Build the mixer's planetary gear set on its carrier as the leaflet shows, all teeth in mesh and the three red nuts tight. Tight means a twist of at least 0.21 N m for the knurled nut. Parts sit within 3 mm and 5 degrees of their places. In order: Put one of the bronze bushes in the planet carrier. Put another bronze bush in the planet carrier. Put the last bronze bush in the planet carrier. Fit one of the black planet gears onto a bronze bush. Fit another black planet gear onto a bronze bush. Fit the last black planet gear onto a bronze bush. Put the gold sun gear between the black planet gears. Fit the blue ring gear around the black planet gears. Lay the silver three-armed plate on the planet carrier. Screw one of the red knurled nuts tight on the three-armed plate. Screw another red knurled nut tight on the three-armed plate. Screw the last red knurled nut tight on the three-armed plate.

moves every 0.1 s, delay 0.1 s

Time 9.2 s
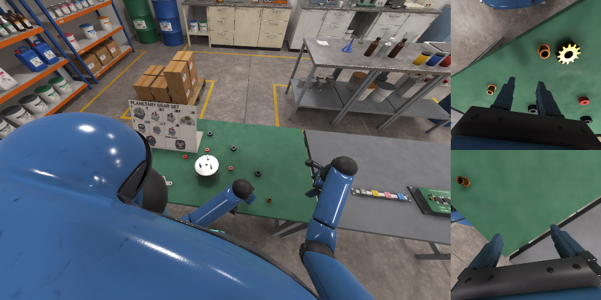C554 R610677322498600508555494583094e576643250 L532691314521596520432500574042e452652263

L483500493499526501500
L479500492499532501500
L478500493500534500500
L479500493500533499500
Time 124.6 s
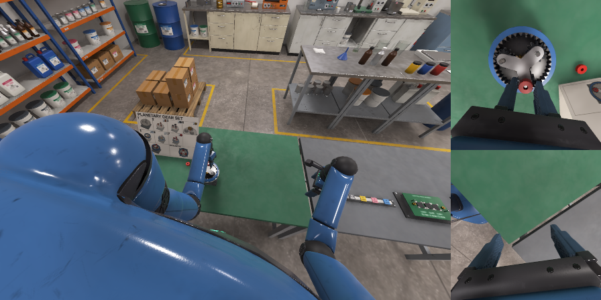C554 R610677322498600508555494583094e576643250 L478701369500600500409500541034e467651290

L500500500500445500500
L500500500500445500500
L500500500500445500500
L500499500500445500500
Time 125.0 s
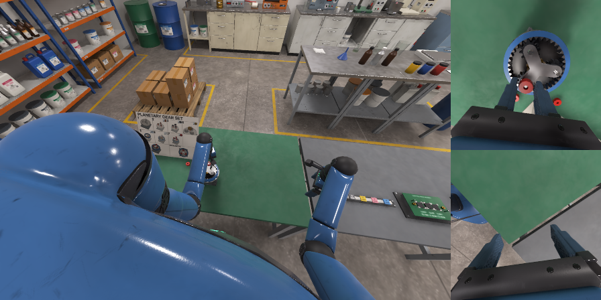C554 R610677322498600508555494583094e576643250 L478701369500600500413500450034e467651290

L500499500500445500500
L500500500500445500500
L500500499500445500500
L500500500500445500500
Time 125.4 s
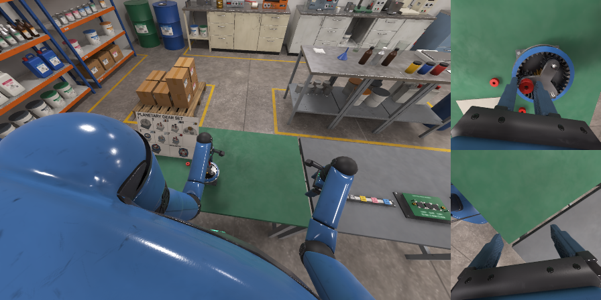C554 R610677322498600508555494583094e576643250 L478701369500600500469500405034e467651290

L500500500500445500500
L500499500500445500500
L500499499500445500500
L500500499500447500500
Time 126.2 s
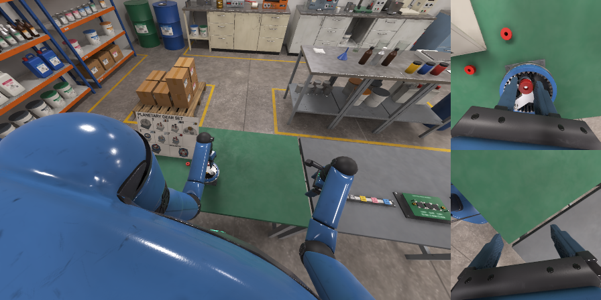C554 R610677322498600508555494583094e576643250 L478701369500600499589499455034e467651290

hold
L500499500501500500488
hold
hold
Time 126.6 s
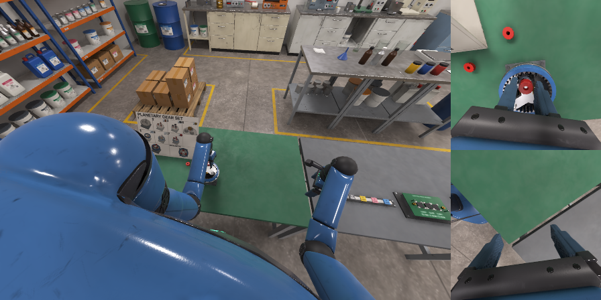C554 R610677322498600508555494583094e576643250 L478701369500600500590500457034e467651290

hold
hold
hold
hold
L500500500500500500495
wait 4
L500501500
hold
hold
L500501500500524500500
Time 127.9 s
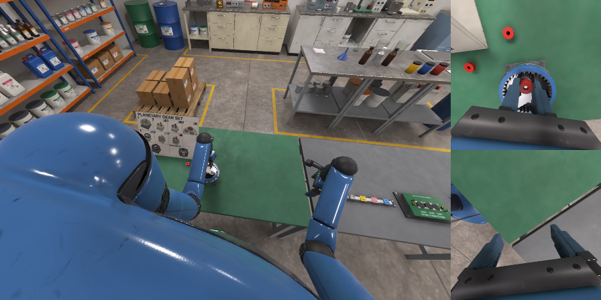C554 R610677322498600508555494583094e576643250 L478701369500600500590500457026e467651290

L500501500500547500500
L500501500500555500500
L500501500500555500500
L500501500500556500500
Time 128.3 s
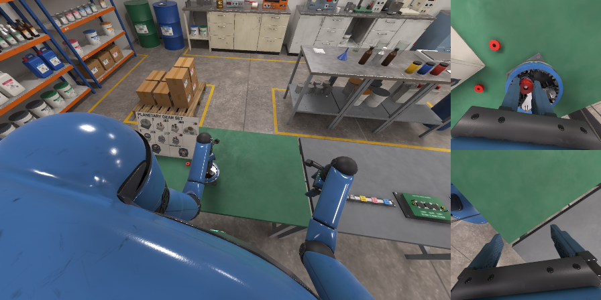C554 R610677322498600508555494583094e576643250 L478701369500600500554500416026e467651290

L500501500500556500500
L500501500500556500500
L500501501500556500500
L500501501500556500500
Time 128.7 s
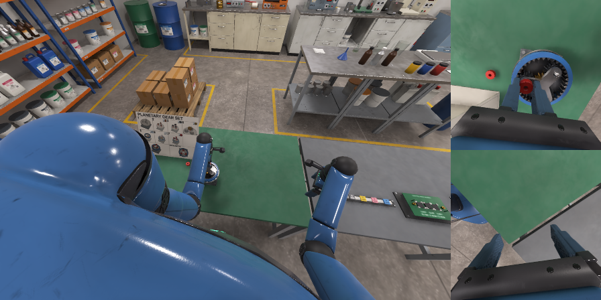C554 R610677322498600508555494583094e576643250 L478701369500600500474500403026e467651290

L500500501500556500500
L500500501500556500500
L500500501500556500500
L500500501500556500500
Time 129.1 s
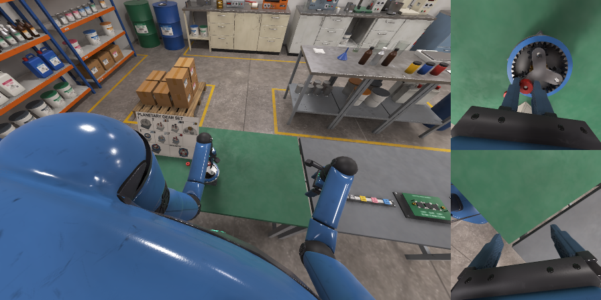C554 R610677322498600508555494583094e576643250 L478701369500600500411500455026e467651290

L500500501501556500500
L500500501501555500500
L500500501500555500500
L500500501500556500500
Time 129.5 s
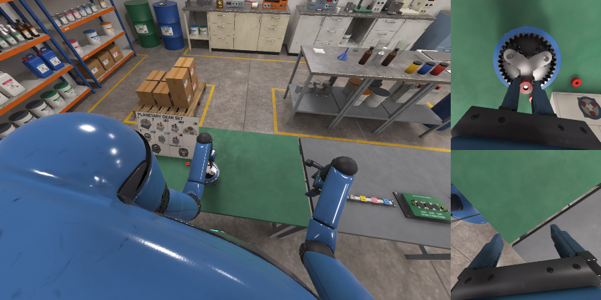C554 R610677322498600508555494583094e576643250 L478701369500600500407500536026e467651290

L500500501500556500500
L501500501500555500500
L501500501500555500500
L501500501500555500500
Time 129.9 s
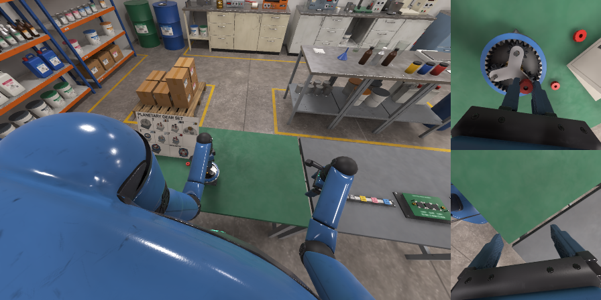C554 R610677322498600508555494583094e576643250 L478701369500600500465500594026e467651290

L501500501500555500500
L501500501500555500500
L501500500500555500500
L501500500500556500500
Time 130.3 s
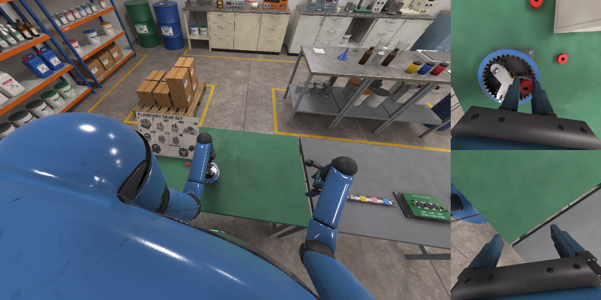C554 R610677322498600508555494583094e576643250 L478701369500600500546500589026e468651290

L500500500500554500500
L500500500500544500500
L500500500500531500514
L501500500500517500508
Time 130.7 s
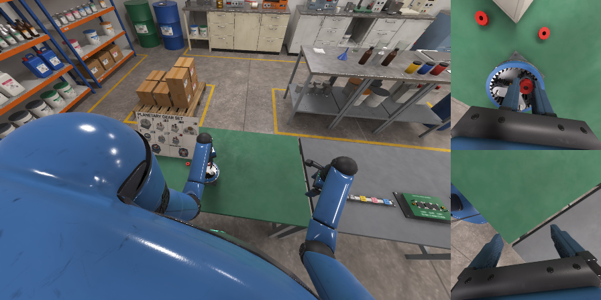C554 R610677322498600508555494583094e576643250 L478701369500600500595500532026e467651290

hold
hold
L500500500500496500500
L500499500500477500500
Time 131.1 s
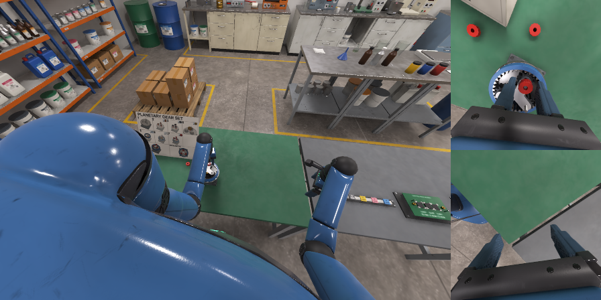C554 R610677322498600508555494583094e576643250 L478701369500600500598500518035e468651290

L500499500500457500500
L500500500500448500500
L499500499500446500500
L499500499500447500500
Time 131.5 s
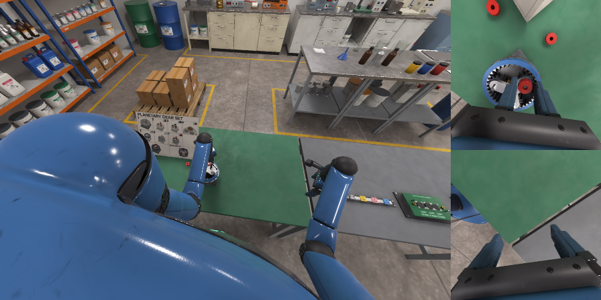C554 R610677322498600508555494583094e576643250 L478701369500600500575500566034e467651290

L500500500500447500500
L500500500500446500500
L500499500500446500500
L500499500500446500500
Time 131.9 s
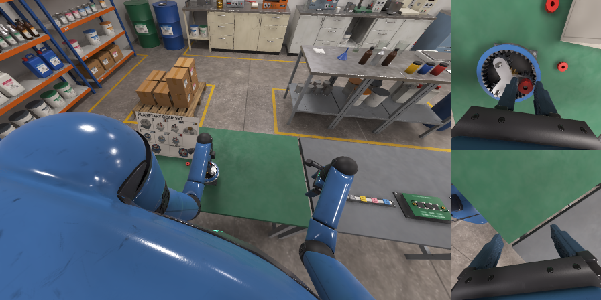C554 R610677322498600508555494583094e576643250 L478701369500600500504500600034e467651290

L500500500500446500500
L500500500500447500500
L500500500500447500500
L500499500500446500500
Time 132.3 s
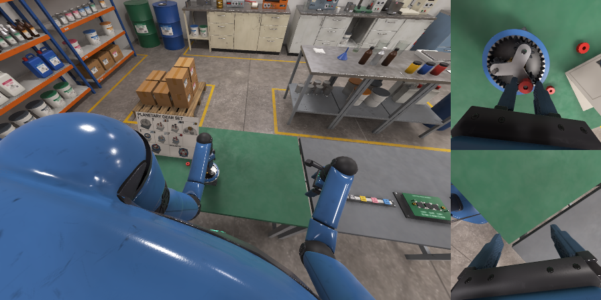C554 R610677322498600508555494583094e576643250 L478701369500600500430500572034e467651290

L500499500500446500500
L500500500500446500500
L500500499500447500500
L500500499500447500500
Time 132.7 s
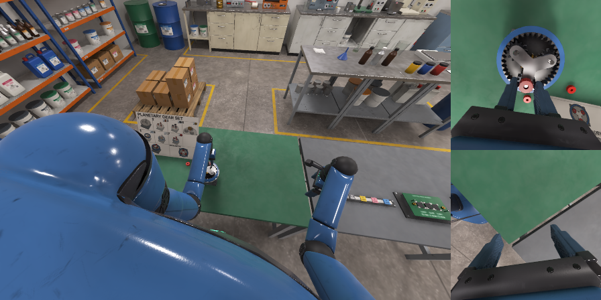C554 R610677322498600508555494583094e576643250 L478701369500600500400500498034e467651290

L500500500500449500500
L500500500500463500500
L500499500500479500500
L500500500500491500500
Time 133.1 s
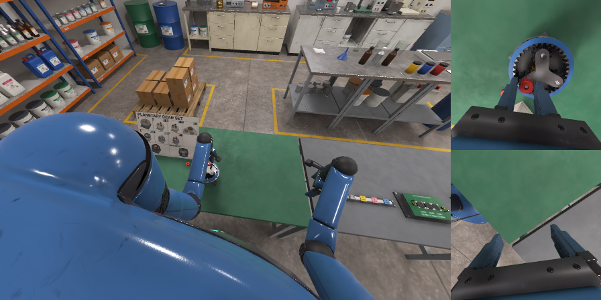C554 R610677322498600508555494583094e576643250 L478701369500600500425499434034e467651290

L500500500
hold
L500499499500500500482
hold
hold
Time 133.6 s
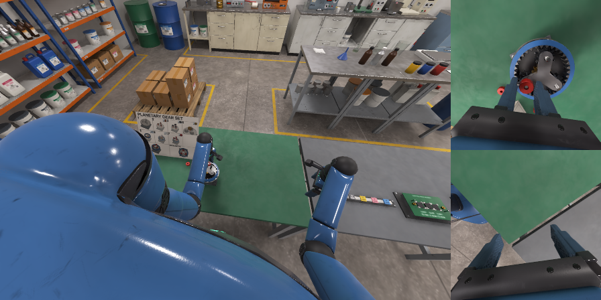C554 R610677322498600508555494583094e576643250 L478701369500600500431499428034e467651290

hold
hold
hold
L500500501500504499500
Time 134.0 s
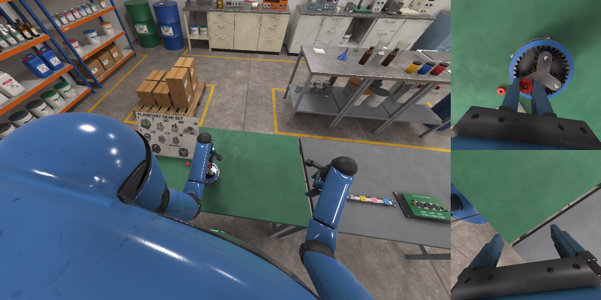C554 R610677322498600508555494583094e576643250 L478701369499600500431499428026e468651290

L500500501500521499500
L500500501501540500500
L500500501501548500500
L500500501500549500500
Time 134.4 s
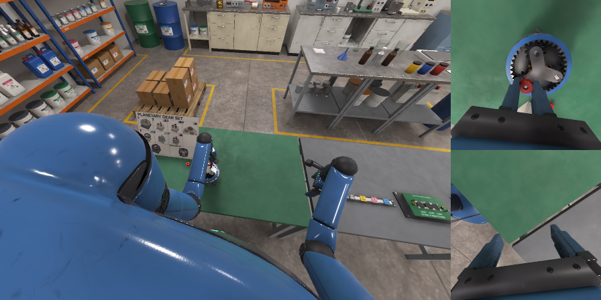C554 R610677322498600508555494583094e576643250 L478701369500600500408500461026e467651290

L500500501500550500500
L500500501500550499500
L500500501500550499500
L500500501500550500500
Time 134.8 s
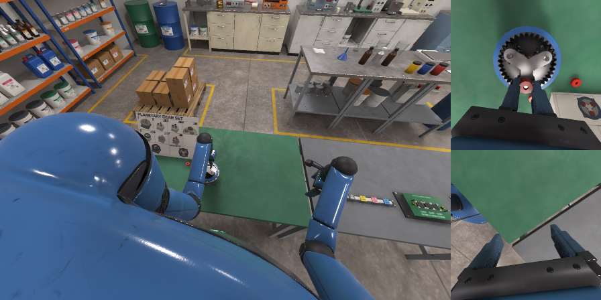C554 R610677322498600508555494583094e576643250 L478701369500600500406500535026e467651290

L500500501500549500500
L500500501500549500500
L500500501500550500500
L500500501500550500500
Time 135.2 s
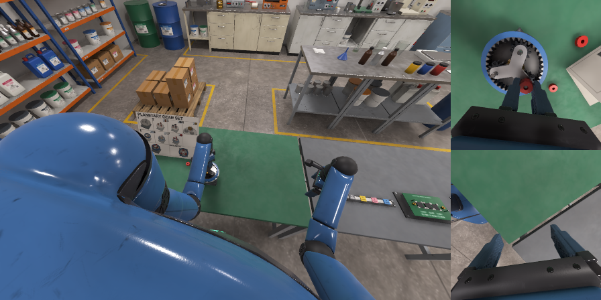C554 R610677322498600508555494583094e576643250 L478701369500600500455500589026e467651290

L500500501500550500500
L500500501500549500500
L500500501500543500500
L500500501500537500500
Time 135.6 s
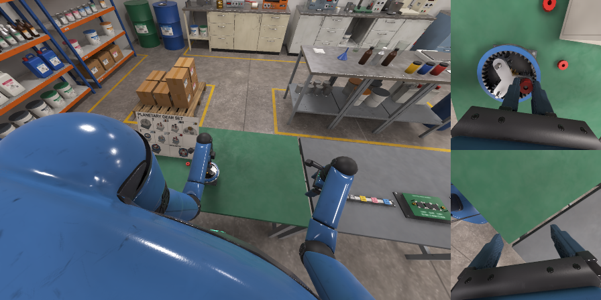C554 R610677322498600508555494583094e576643250 L478701369500600500527500596026e467651290

L500500501500530500500
L500499501500522500500
L500499501500513500500
hold
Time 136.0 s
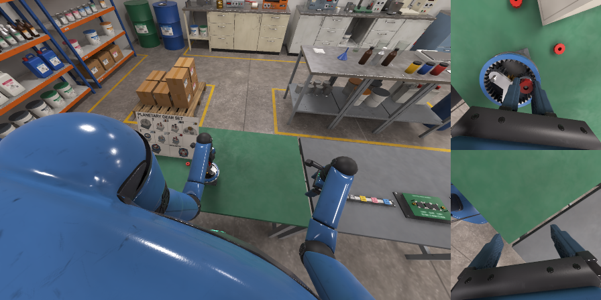C554 R610677322498600508555494583094e576643250 L478701369500600500561500579026e467651290

hold
L500499501500501500515
L500499501500501500510
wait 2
L500500500
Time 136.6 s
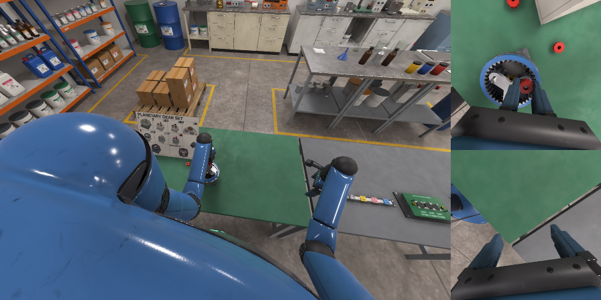C554 R610677322498600508555494583094e576643250 L478701369500600500563500578030e467651290

hold
L500498499
L500490500500499500500
L500482502500495500514
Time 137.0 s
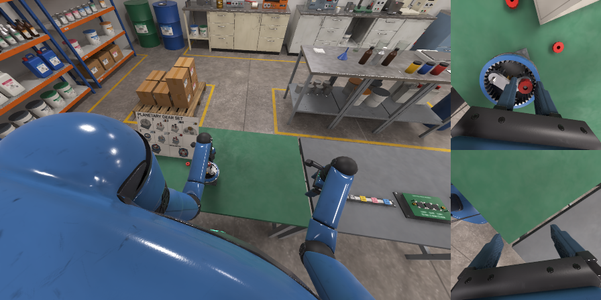C554 R610677322498600508555494583094e576643250 L478701369500600500563500578036e467651290

L499481506500485500500
L498485510500474500500
L498490512500468500500
L497494513499467500500
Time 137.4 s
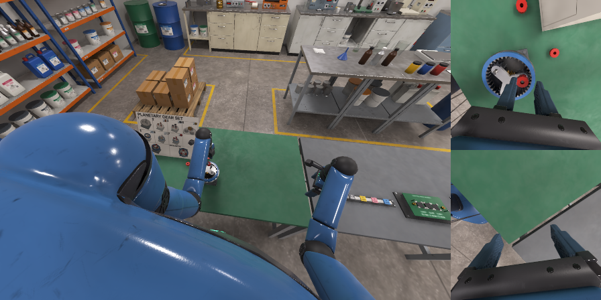C554 R610677322498600508555494583094e576643250 L478694372500600501545499590036e468650293

L497497513500467500500
L498498513500467500500
L498500513500467500500
L498503513500467500500
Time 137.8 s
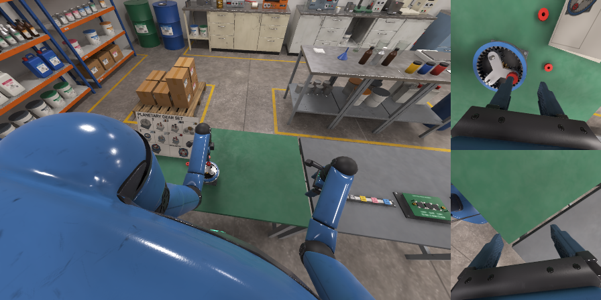C554 R610677322498600508555494583094e576643250 L477692377500600500495500600050e468648299

L498507513500467500500
L498512513500467500500
L498519513500467500500
L498525513500467500500
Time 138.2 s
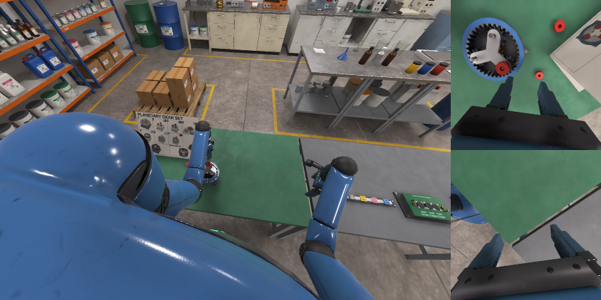C554 R610677322498600508555494583094e576643250 L476695383500600500448500585050e468646304

L497528513501467500500
L497528513501467500500
L498528513500467500500
L498527513500468500500
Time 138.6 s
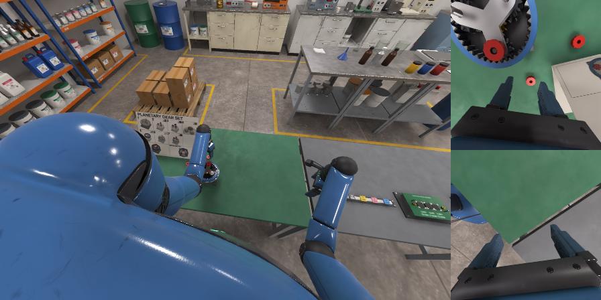C554 R610677322498600508555494583094e576643250 L475707389500600500413500549050e468644309

L498523510501473500500
L499517507501480500500
L500509504500489500500
hold
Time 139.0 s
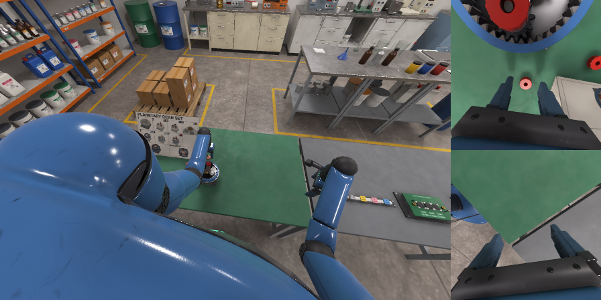C554 R610677322498600508555494583094e576643250 L474718393500600500401500510050e468641316

hold
hold
hold
hold
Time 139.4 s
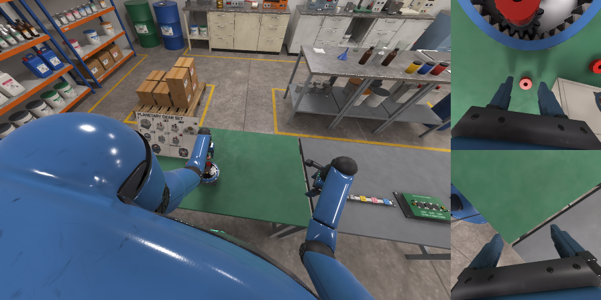C554 R610677322498600508555494583094e576643250 L474718394500600500400500507050e468640317

L500506502
L500513503
L500515503
L500512502501500500473
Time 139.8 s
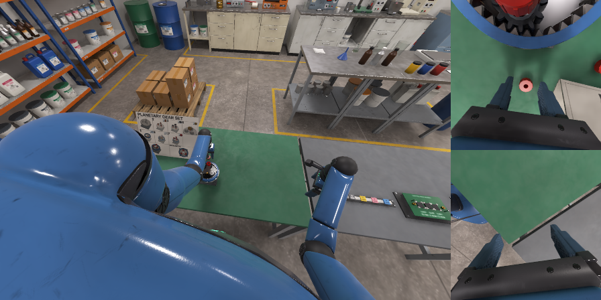C554 R610677322498600508555494583094e576643250 L474722395500600499400500508050e468639319

L500507500
hold
hold
hold
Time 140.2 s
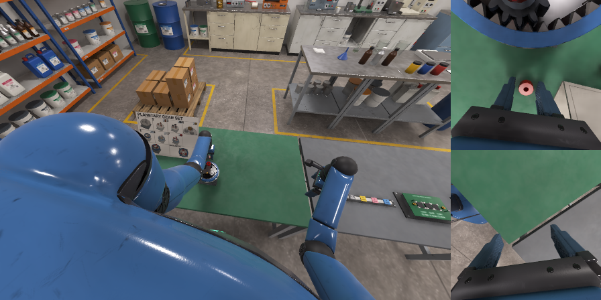C554 R610677322498600508555494583094e576643250 L474725395500600500400500508034e468638320

hold
L500498500
L500488500500499500495
L499477498500496500500
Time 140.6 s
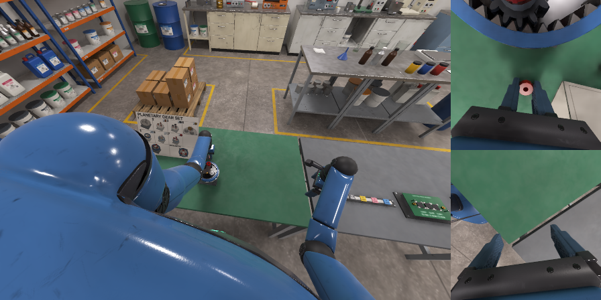C554 R610677322498600508555494583094e576643250 L474724395500600500400500507027e468638320

L498470493500486500500
L498467488499475500500
L498470484499468500500
L498475483499466500500
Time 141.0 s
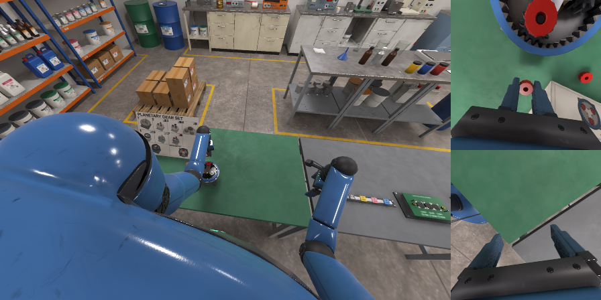C554 R610677322498600508555494583094e576643250 L474711392500600501402500481027e468642313

L497477483499465500500
L497478484500465500500
L497480484500466500500
L498482484499466500500
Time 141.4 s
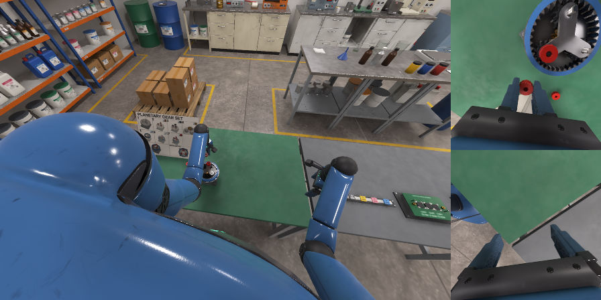C554 R610677322498600508555494583094e576643250 L472701384500600501425500434027e467646305

L498485483499466500500
L498488484500465500500
L497492484500465500500
L497494484500466500500
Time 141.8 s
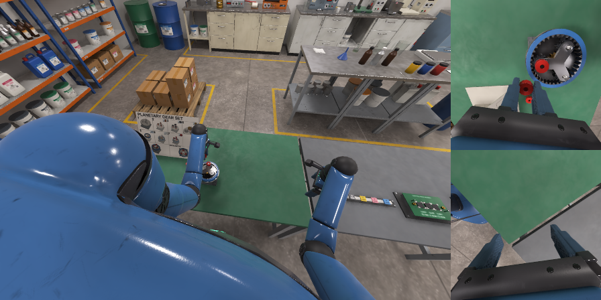C554 R610677322498600508555494583094e576643250 L472695377500600501468501405027e467648299

L497495484500466500500
L497497484499466500500
L498499484499466500500
L498501484500466500500
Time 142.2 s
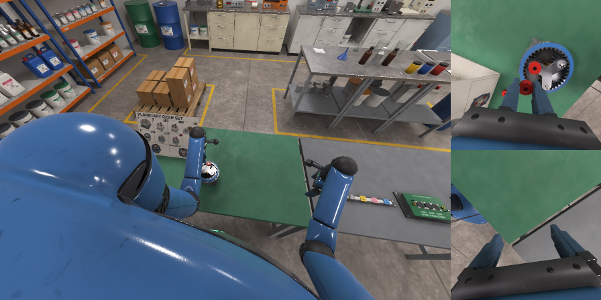C554 R610677322498600508555494583094e576643250 L470693370500600500519500402027e466650293

L498502484500466500500
L498504483500466500500
L497505483500466500500
L497506484500466500500
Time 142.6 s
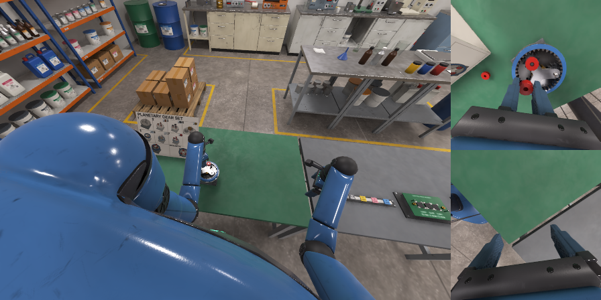C554 R610677322498600508555494583094e576643250 L469694363500600500566500425027e465652286

L498506486500469500500
L499505488500474500500
L499503492500482500500
L499502495500490500500
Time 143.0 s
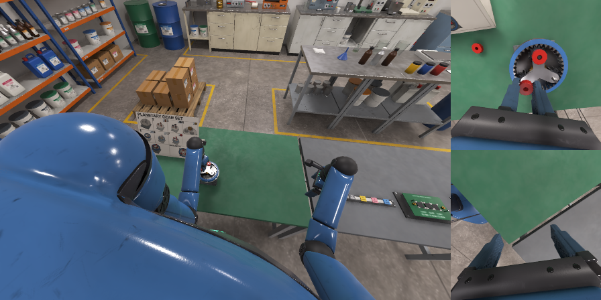C554 R610677322498600508555494583094e576643250 L469697357500600500591500459027e465653279

L500501498500496500500
hold
hold
hold
L500504500
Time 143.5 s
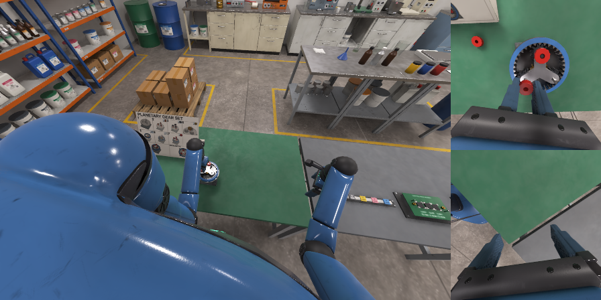C554 R610677322498600508555494583094e576643250 L469697357500600500594500465027e465653278

L500508500
L500509500
L500508500
hold
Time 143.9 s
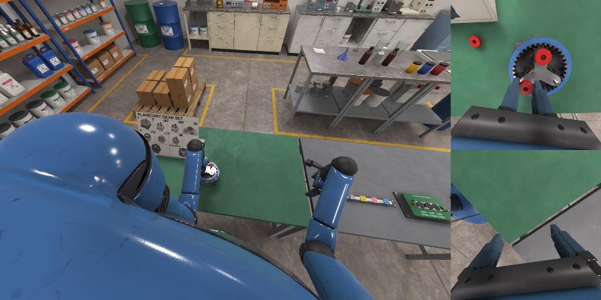C554 R610677322498600508555494583094e576643250 L469700357500600500593500465027e465653278

L500501500
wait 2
L500501500
L500501500500503500500
L500501500500523500500
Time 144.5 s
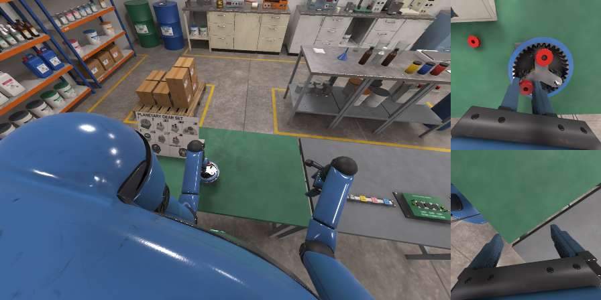C554 R610677322498600508555494583094e576643250 L469701357500600500593500464027e465653278

L500501500500544500500
L500501500500554500500
L500501500500556500500
L499501500500556500500
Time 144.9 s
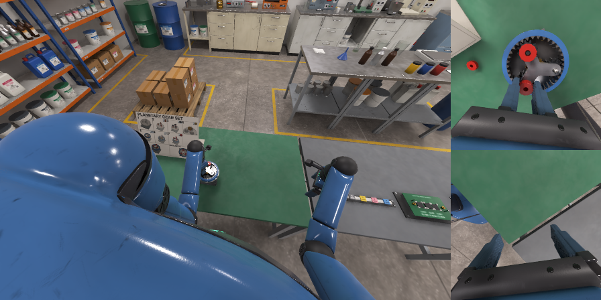C554 R610677322498600508555494583094e576643250 L468701357500600500562500421027e465653278

L499501500500556500500
L499501500500556500500
L499500500500555500500
L499500501500555500500
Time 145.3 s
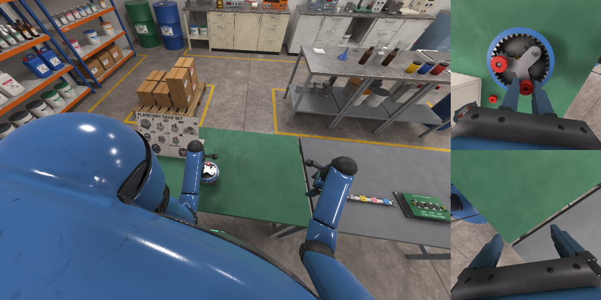C554 R610677322498600508555494583094e575643250 L468701357500600500483500402027e465653277

L499500501500556500500
L500500501500556500500
L500500501500555500500
L500500501500555500500
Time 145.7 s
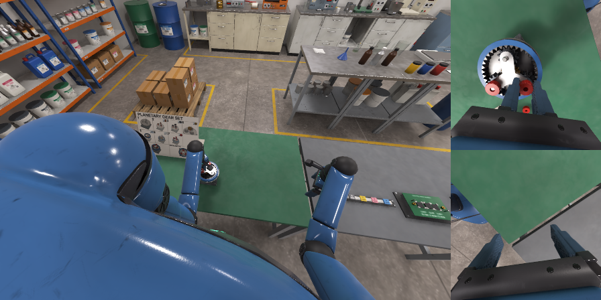C554 R610677322498600508555494583094e576643250 L468701356500600500415500447027e465653278

L500500501500556500500
L500500501500556500500
L500500501500555500500
L500500501500555500500
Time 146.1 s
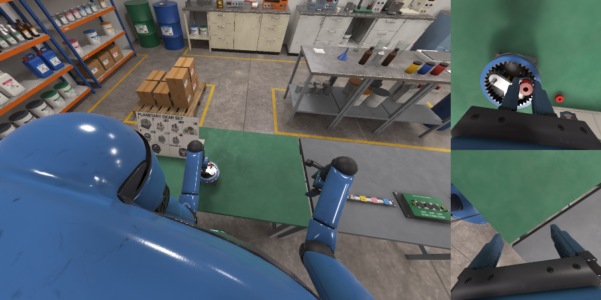C554 R610677322498600508555494583094e576643250 L468701356500600500404500528027e465653277

L500500501500555500500
L500500501500555500500
L500500501500556500500
L501500501500556500500
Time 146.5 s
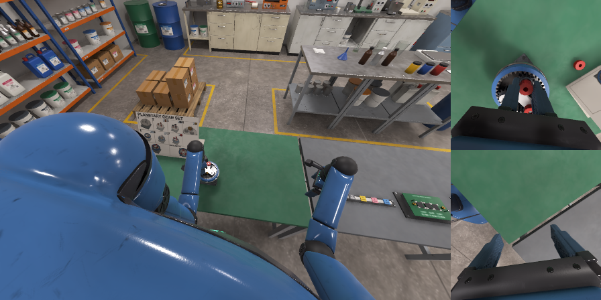C554 R610677322498600508555494583094e576643250 L468701356500600500456500590027e465653277

L501500501500555500500
L501500500500555500500
L501500500500555500500
L501500500500555500500
